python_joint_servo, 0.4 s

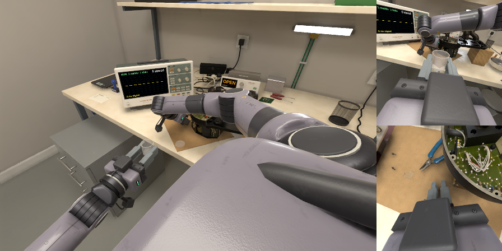R joints 66 52 -81 60 -140 88 -68, 493 -596 21, -7 -68 -73, -99 11 -1, 11. L joints 59 -10 -91 62 -149 -12 -152, 416 -296 126, 15 -99 0, -99 -15 -2, 35. Torso joints 356. Camera 108 -71 493, 46 -65 -61, -82 -58 0
right.servo_j([1.144, 0.909, -1.410, 1.052, -2.437, 1.530, -1.190])
right.gripper.move(0.011)
left.servo_j([1.028, -0.179, -1.595, 1.088, -2.602, -0.201, -2.648])
left.gripper.move(0.035)
torso.move(0.356)

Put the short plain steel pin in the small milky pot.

right.servo_j([1.144, 0.908, -1.410, 1.050, -2.437, 1.529, -1.191])
right.gripper.move(0.003)
left.servo_j([1.029, -0.180, -1.596, 1.087, -2.602, -0.202, -2.648])
left.gripper.move(0.024)
